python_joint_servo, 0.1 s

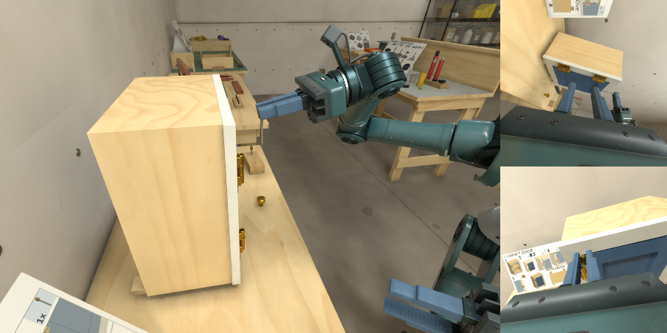R joints -31 79 70 118 35 -83 48, 396 -614 420, 66 -71 -25, -73 -68 0, 11. L joints 75 -14 -78 56 -51 20 -148, 486 -342 243, 8 -99 -10, 5 -10 99, 30. Torso joints 305. Base. Camera 753 -391 570, -69 -49 -53, -58 82 0
right.servo_j([-0.540, 1.380, 1.222, 2.053, 0.603, -1.453, 0.829])
right.gripper.move(0.011)
left.servo_j([1.312, -0.249, -1.360, 0.969, -0.883, 0.357, -2.582])
left.gripper.move(0.030)
torso.move(0.305)
base.move(0.000, 0.000, 0.000)

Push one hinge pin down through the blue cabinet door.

right.servo_j([-0.535, 1.447, 1.191, 1.966, 0.627, -1.385, 0.835])
right.gripper.move(0.000)
left.servo_j([1.312, -0.250, -1.359, 0.968, -0.883, 0.358, -2.582])
